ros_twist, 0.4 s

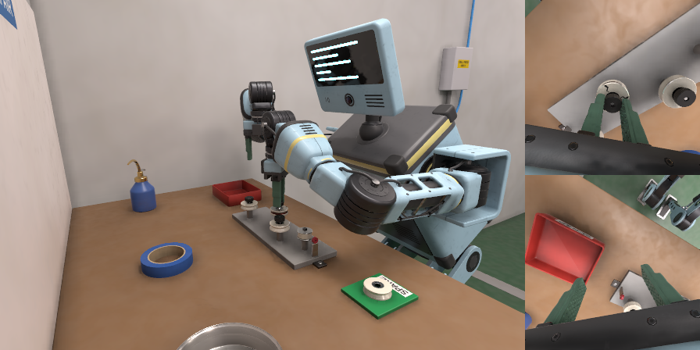R 425 -214 1012, 0 0 -100, -71 70 0, 80. L 474 -2 933, 1 0 -100, 69 72 1, 24. Base. Camera 843 721 1223, -39 -88 -26, -91 41 -3

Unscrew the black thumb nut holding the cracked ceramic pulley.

right_twist: {linear: {x: 0.000, y: 0.000, z: 0.000}, angular: {x: 0.00, y: 0.00, z: 0.00}}
right_gripper: {position: 0.080}
left_twist: {linear: {x: 0.000, y: 0.000, z: 0.000}, angular: {x: -0.02, y: -0.01, z: 1.49}}
left_gripper: {position: 0.019}
cmd_vel: {linear: {x: 0.000, y: 0.000}, angular: {z: 0.000}}
